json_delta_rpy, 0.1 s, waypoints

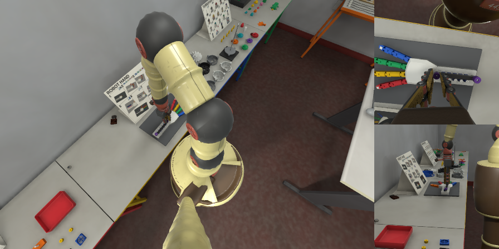R 401 -99 71, 0 0 -100, -24 97 0, 18. Camera 14 144 971, 26 -31 -91, -77 -64 0

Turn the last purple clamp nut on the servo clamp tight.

{"arm": {"position": {"x": -0.2, "y": 0.3, "z": 0.1}, "rotation": {"roll": -0.1, "pitch": -0.1, "yaw": 0.8}, "grip": 0.25}}
